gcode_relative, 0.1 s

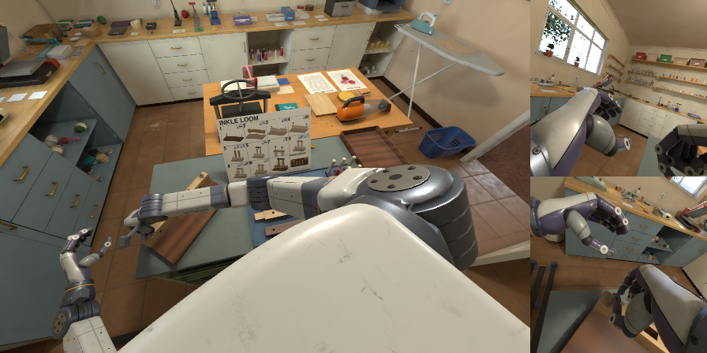R 531 186 949, -9 20 -97, 82 57 4, 7, tips 17 31 107, 18 61 108, 6 44 67, -10 42 60, -21 40 54. L 581 290 1007, 68 -67 -31, -70 -46 -55, 46, tips 15 -16 124, 20 -77 125, 4 -77 125, -13 -78 121, -28 -80 109. Base. Camera 107 -43 1610, 45 -34 -83, -61 -79 0

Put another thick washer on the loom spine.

T1 G91 G1 X-0.1 Y0.0 Z2.0 A0.2 B0.2 C0.0 S3.4
T2 G91 G1 X0.0 Y0.0 Z0.0 A0.0 B0.0 C0.0 S46.3
